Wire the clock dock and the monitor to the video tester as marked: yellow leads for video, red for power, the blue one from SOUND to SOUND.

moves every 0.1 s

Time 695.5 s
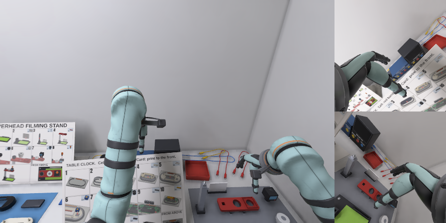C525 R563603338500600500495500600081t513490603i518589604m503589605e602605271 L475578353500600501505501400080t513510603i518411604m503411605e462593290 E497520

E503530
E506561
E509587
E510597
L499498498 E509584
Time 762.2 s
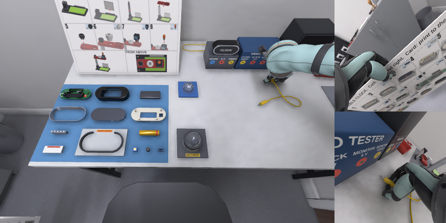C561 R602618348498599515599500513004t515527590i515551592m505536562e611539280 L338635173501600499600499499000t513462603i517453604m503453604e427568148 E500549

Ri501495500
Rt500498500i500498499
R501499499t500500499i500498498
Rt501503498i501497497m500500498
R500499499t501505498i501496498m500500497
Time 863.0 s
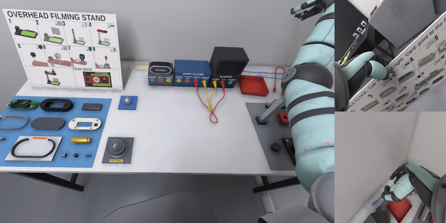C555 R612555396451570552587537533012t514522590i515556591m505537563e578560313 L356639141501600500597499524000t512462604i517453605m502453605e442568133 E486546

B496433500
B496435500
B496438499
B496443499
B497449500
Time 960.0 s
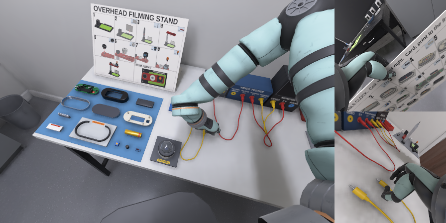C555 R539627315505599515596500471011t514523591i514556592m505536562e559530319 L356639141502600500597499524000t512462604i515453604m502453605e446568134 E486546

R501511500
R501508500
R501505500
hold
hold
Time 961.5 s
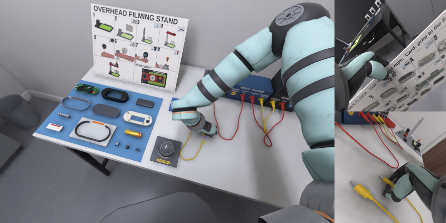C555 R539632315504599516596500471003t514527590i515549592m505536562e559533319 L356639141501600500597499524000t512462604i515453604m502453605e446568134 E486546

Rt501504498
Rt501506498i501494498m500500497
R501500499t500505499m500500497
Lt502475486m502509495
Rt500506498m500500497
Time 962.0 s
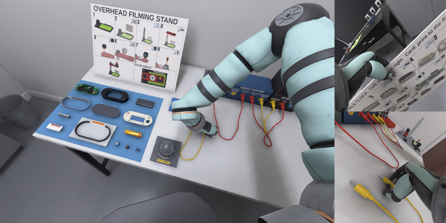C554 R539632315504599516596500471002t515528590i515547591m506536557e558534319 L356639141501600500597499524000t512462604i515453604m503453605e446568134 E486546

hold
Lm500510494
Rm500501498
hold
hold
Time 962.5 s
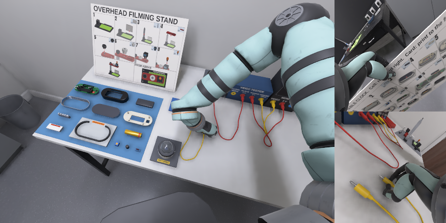C555 R539632315504599516596500471002t515528590i515547591m505537554e559534319 L356639141501600500597499524000t511462604i515453604m502453605e446568134 E486546

R501493500
R501487500500500501500 Lt503474486m501509496
R502482501
R504479503500500502500
R509476510501499504500
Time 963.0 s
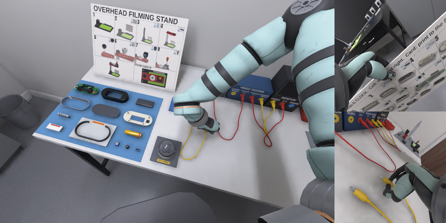C555 R539625316502599516596502471002t514528590i515548592m505537553e562528318 L356639141502600500597499524000t511462604i515453604m502453605e446568134 E486546

R515476520501499505500
R522482530501499506500
R528490538502499507500e539493486
R532496543503499508500e542504486
R532501544503499508500
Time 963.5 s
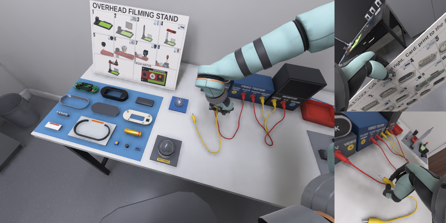C555 R551616333490598518595515473002t514528590i515548592m505537553e581520310 L356638141502600500597499524000t511462604i515453604m502453605e446567134 E486546

R527504540502499506500
R521509534502499505500
R514511527502499504500
R509511520
R504507510501500501500
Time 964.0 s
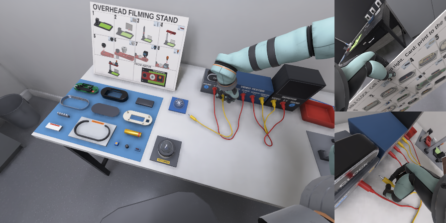C555 R561622351481596520594524475002t514528590i515548592m505537553e587526309 L356638141501600500597499524000t511462604i515453604m502452605e446567134 E486546

hold
hold
R500498499501500500500
hold
R500499500
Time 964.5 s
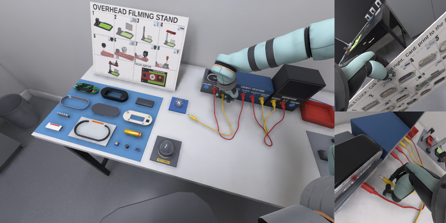C555 R561622351480596521594525475002t514528590i515548592m505537553e587527310 L356639141501600500597499524000t511462604i515453604m502453605e446567134 E486546

R501499502498503501500
R502498504497505501500
R502498505497505501500t502505498m500501499
R502498504
R503498504
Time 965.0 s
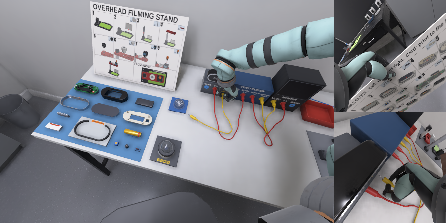C555 R561622353480596518592525468002t515528590i515548592m505538553e586528310 L356638141501600500597499524000t511462604i515453604m502453605e446567134 E486546

R503499504
R502499504
R501498504
R501498504
R502499504
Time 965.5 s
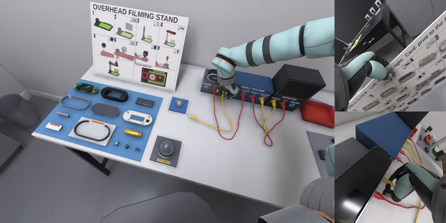C555 R562622356480596518592525468002t515528590i515548592m505538552e585529311 L356639141501600500597499524000t511462604i515453604m502453605e446567134 E486546

R502499504
hold
hold
hold
R502499503t502507497i502493496m500500501
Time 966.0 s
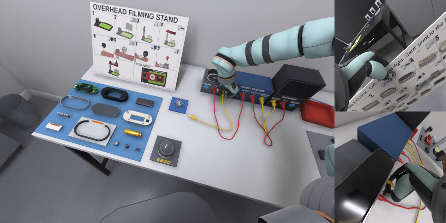C555 R563622357480596518592525468002t515528590i515548592m505538552e585529311 L356639141501600500597499524000t511462604i515453604m502453605e446567134 E486546

R503499506t502512495i502489493
R503498508t503514493i503487491
R503498509t503514493i501486491
R503498510
R503499510t505514493i503486491
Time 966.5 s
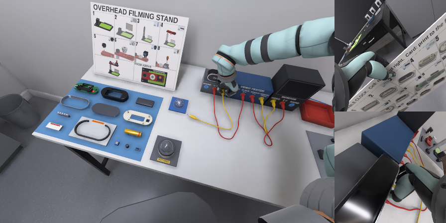C555 R564622360480596518592525468001t513529590i516547591m505538553e584530312 L356639141501600500597499524000t511462604i515453604m502453605e446567135 E486546

R502499508m500500499
hold
R501499504
R501499501
R501499499
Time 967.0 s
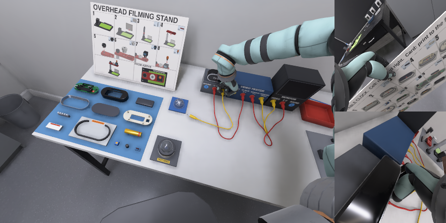C555 R563622360480596519592525468000t512530590i515547592m505538552e584530312 L356639141501600500597499524000t511462604i515453604m502453605e446567135 E486546

R500499498
hold
hold
hold
R501498499
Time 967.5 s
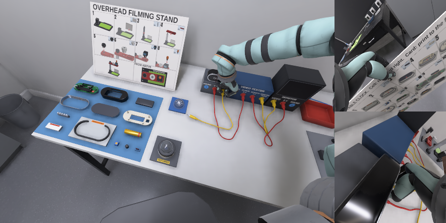C555 R563622359480596519592525468001t514529590i515547591m505538552e584529311 L356639141501600500597499524000t511462604i515453604m502453605e446567134 E486546

R500499498
R500499498
hold
hold
Rt502507497i501493496
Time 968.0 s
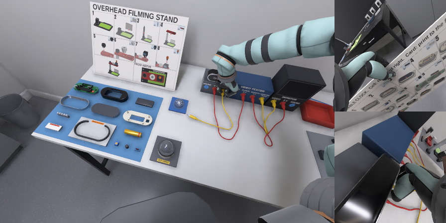C555 R563622359480596518592525468001t514529590i515547591m505538552e584529311 L356638141501600500597499524000t511462604i515453604m502453605e446567134 E486546

Rt499500500i500499500
Rt500499500i500501500
Rt500499500i500502500
Rt501498500i500502500
Rt500497500i500502499
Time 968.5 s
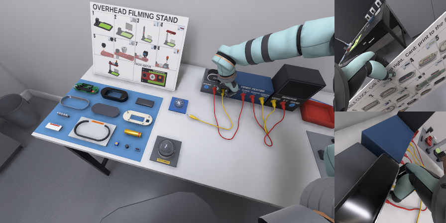C555 R563622359480596518592525468004t514527590i515549592m505538552e584529311 L356638141501600500597499524000t511462604i515453604m502453605e446567134 E486546

Rt500493501i499508499m500499504
Rt500495501i499507500m500498506
Rt500498500m500499507
Rm500500505
R501495497m500500504
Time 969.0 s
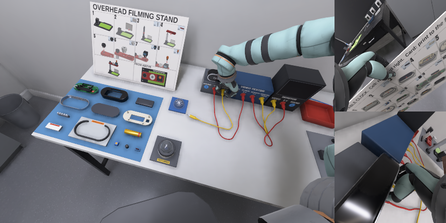C555 R563622359480596518592525468012t514522591i514557592m505536559e584529311 L356638141501600500597499524000t511462604i515453604m502453605e446567134 E486546

R501489493
R502483490
R503478488m500500501
R504477483
R505479476e520489484
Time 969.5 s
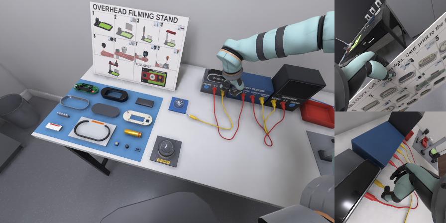C555 R564613353480596519592525469012t514522590i514557592m505536562e589523307 L356638141501600500597499524000t511462604i515453604m502453605e446567134 E486546

R505484478e518494486
R503492489
hold
hold
R500499500
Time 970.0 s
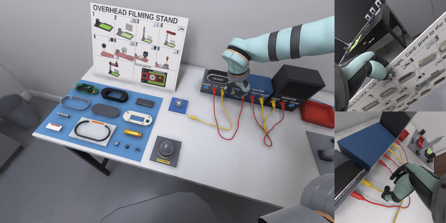C555 R565610348480596519592525468012t514522590i514557592m505536562e594522303 L356639141501600500597499524000t511462604i515453604m502453605e445568134 E486546

hold
hold
R501498498
hold
hold
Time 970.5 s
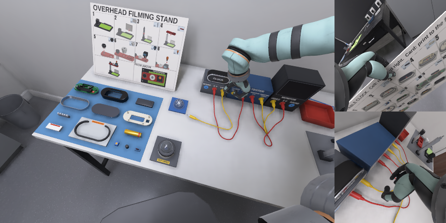C555 R565610347480596518592525468012t514522590i514557592m505536562e594521303 L356639141501600500597499524000t511462604i515453604m502453605e445568134 E486546

hold
B498497500
B493488500
B487477500
B481466500
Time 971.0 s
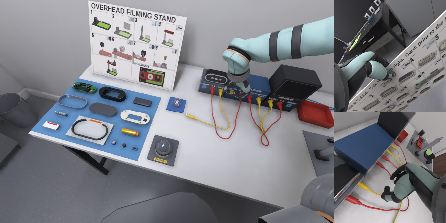C555 R566610347481596518592524468012t514522590i514557592m505536562e599521302 L357640141502600500597498524000t511462604i515453604m502453605e450567133 E486546

B476456500
B472450501
B471449501
B472450500
R497498500 B474454500
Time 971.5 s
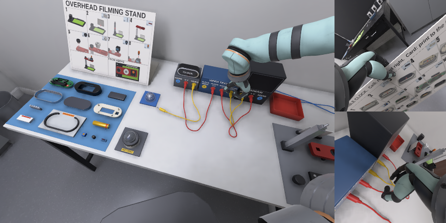C555 R565610348480596519591525468012t514522590i514557592m505536562e593522303 L355639141501600500597499524000t511462604i515453604m502452605e445568134 E486546

B478462500
B485472500
B491484500
hold
hold
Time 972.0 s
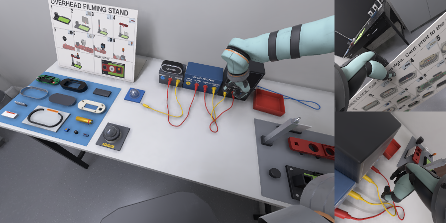C555 R564610347480596519591525468012t514522590i514557592m505536562e592521303 L355638141501600500597499524000t511462604i515453604m502452605e443568134 E486546

hold
hold
hold
hold
hold
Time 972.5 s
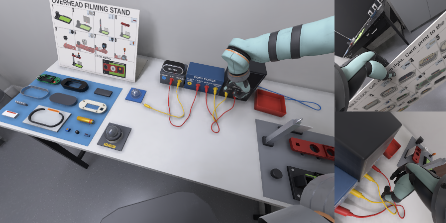C555 R565610347480596518591525468012t514522590i514557592m505536562e594521303 L356639141501600500597499524000t511462604i515453604m502452605e445568134 E486546

hold
R482500499500492499500
R466501499500485497500
R459501498500482496500
R458500498500482497500
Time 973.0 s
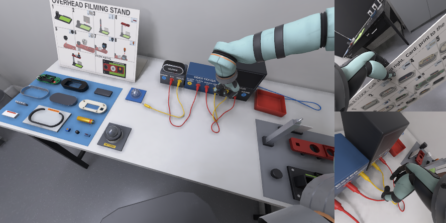C555 R553611347481597515597521486012t514522590i514557592m505536562e586521308 L356639141501600500597499524000t511462604i515453604m502452605e445568134 E486546

R458500497500482497500
R459501497501482497500
R460502497501482497500
R459502497501481497500
R459502497501481498500
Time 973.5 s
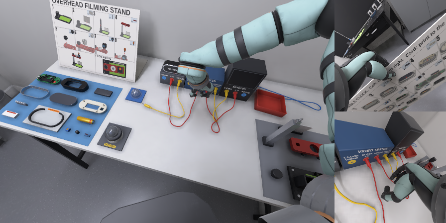C555 R530612346484598509597514520012t514522590i514557592m505536562e568521315 L356639141501600500597499524000t511462604i515453604m502452605e446568134 E486546

R459502498502482498500
R460502498502482498500
R461502498502482498500 Lt505474485i501518491m502509494
R462503498502482498500
R462503498503482498500 Li500517492m502510494
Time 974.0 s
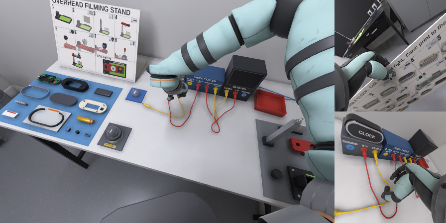C555 R508615345486599507585509552012t514522590i514557592m505536562e550523317 L356639141502600500597499524000t512462604i518453605m503452605e446568134 E486546

R461502498503481499500 Lt503475486i499515493m501511494
R460502497503481499500 Li498512495m501512494
R463504498503482499500 Li496510496m500513493
R468507499503482499500 Lt504475486i497512495
R477512499503482499500 Li498514494
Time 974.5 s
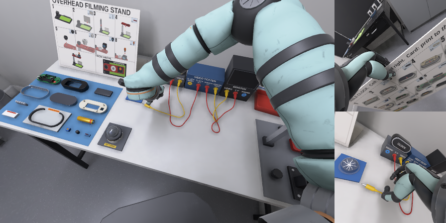C555 R486618344487599507562502579012t514522590i514557592m505536562e534526316 L356639141502600500597499524000t511462603i518452605m501452605e446568134 E486546

R485516499503484500500 Li499516492m502510495
R493511500502490500500 Lm503507496
R499503500 Li497515493m503506497
Li495512495m502508496
Li495511496m501512494
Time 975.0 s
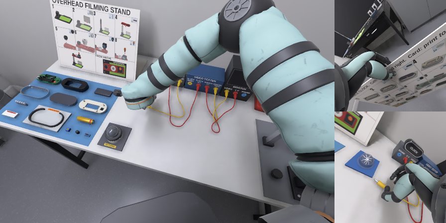C555 R482623344487599508548500588012t514522590i514557592m505536562e531530316 L356639141501600500597499524000t513462603i521453605m503450605e446568134 E486546

Li496512495m501514493
Li497514494
R502499500 Li498516492m503511494
R503499501 Li499518491m503509495
hold
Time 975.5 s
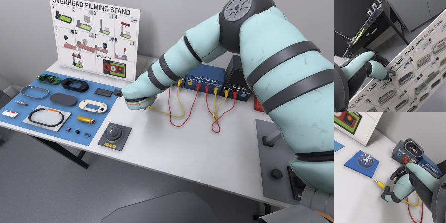C555 R482623344487599508548500587012t514522590i514557592m505536562e531530316 L356639141502600500597499524000t514461603i518451605m503453604e446568134 E486546

hold
Li498517492m501510495
hold
R500503500
R499511501501501501500 Li496514494m500513493
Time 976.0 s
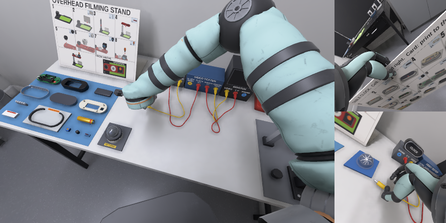C555 R482624344487599508549500587012t514522590i514557592m505536562e531530316 L356639141501600500597499524000t514462604i522453605m504451605e446568134 E486546

R498515501
R499513500
R500511499500500501500 Li496515493m502511494
R501508499 Li496516492m502509495
R502505499
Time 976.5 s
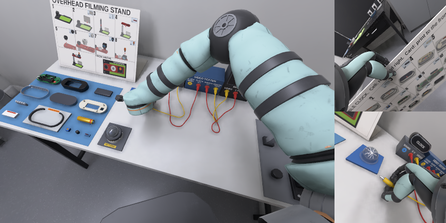C555 R481631345486599508549500587012t514522590i514557592m505536562e529537316 L356639141501600500597499524000t513461603i517451605m502453605e446568134 E486546

R502502499 Li499519491m502510495
Li502520490
hold
Rt500500501 Li499518491m500510494
Rt500505500i500495500
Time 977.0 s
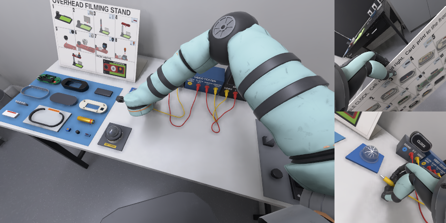C555 R481631345486599508549500587012t514522590i514557591m505536562e529537316 L356639141501600500597499524000t514462604i517452605m504453605e446568134 E486546

R501499500
Li502520490m501509495
Ri500495500
Lm501506497
Rt500501500i500496500 Lt499475486i499520491
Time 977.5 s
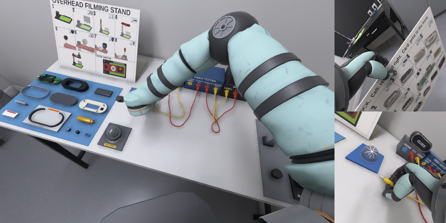C555 R481631345486599508549500587004t514527590i515551591m505536562e529537316 L356639141501600500597499524000t516462604i518451605m503456603e446568134 E486546

Rt500498500i500500501 Lt498475486i498518491
Rt500500499i500498499
Rt501503499i501496498m500500498 Li497517492m501509495
Rt501505498i501495497m500500497 Li496514494
hold
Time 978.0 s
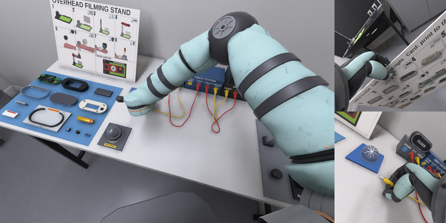C555 R481632345486599508549500587002t515527590i516548591m506536561e529537316 L356639141501600500597499524000t513462604i520452605m502451605e446568134 E486546

Rt501505498i501495498m500500497 Li497515493m501512494
Rm500500497
R501495499500501500500t500502500i500498500
R502490499500503500500t500501500m500500497 Li499518491m502510495
R502485499500505500500m500501498
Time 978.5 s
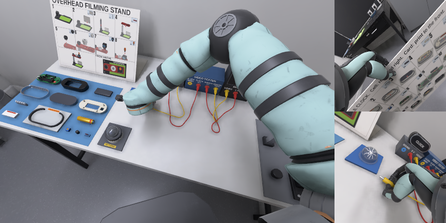C555 R481630345486599509551500586002t515527590i515548592m506536556e529536316 L356639141502600500597499524000t513461603i517451605m501453604e446568134 E486546

R502480499500507500500
R506477500500510500500
R512476502500514500500t500503499i501497499m500500501
R517479504500517500500
R521485504500519500500t500504499i501496499
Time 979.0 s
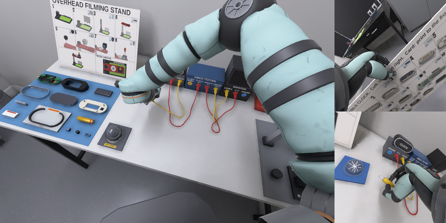C555 R486619346488599512569500573003t515527590i516548592m506537556e531528315 L356639141502600500597499524000t513462604i519452605m502453604e446568134 E486546

R524491505500519500500t500505499i500496498m500500499
R525495506499518499500t500505498i500495497m500500498
R526497506499519499500
R527497506500519500500t501503499i501497499
R528498506500518500500m500500501
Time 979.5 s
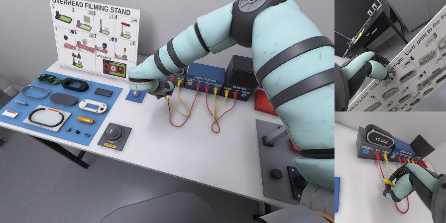C555 R498616349493599514589500547002t514528590i515547592m506537554e537527316 L356639141502600500597499524000t513462604i519452605m502453604e446568134 E486546

R528499506500518499500
R527500506500519499500i500497498
R526500506500519500500
R526500507500518500500
R526500507500518500500
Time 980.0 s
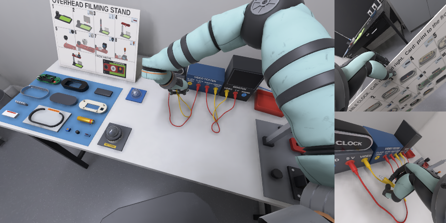C555 R514617353499599516600500510002t515527590i515548592m506537555e543529318 L356639141502600500597499524000t513462604i519452605m502453604e446568134 E486546

R525503508500519500500
R523506512500518500500
R519509515500516500500i501496498
R513511516500513500500t500504498 Lt499476486i498518491
R507508513500509500500t500505498i501495497m500500499
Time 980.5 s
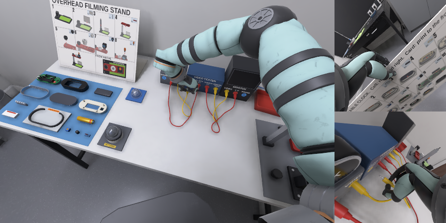C555 R524621360504599515597500478002t515527590i516548592m506537555e545536319 L356639141501600500597499524000t513462604i518452605m502453604e446568134 E486546

R503503506
Rt501506498i501494497m500501498
Rt501505498i501495498 Li499519490
R502498499501500500500t500503499i500497499
Rt500502499m500499501
